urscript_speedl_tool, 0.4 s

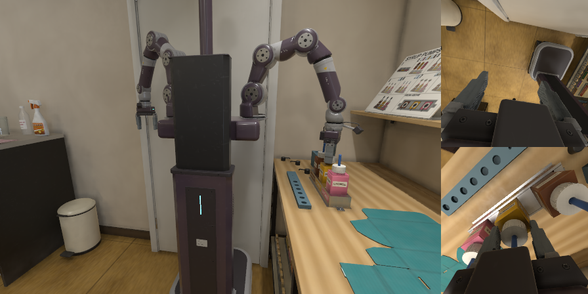R 460 250 827, 0 100 0, 59 0 81, 55. L -439 162 1213, 0 100 0, 98 0 -19, 94. Base. Camera 394, 0 23 97, 100 1 0

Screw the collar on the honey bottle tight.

speedl(in_tool([-0.001, -0.001, 0.001, 0.00, 0.00, -0.02]), a=5) # right
rq_move(160) # right
speedl(in_tool([0.000, 0.000, 0.000, 0.00, 0.00, 0.00]), a=5) # left
rq_move(0) # left
set_base([0.000, 0.000, 0.000])
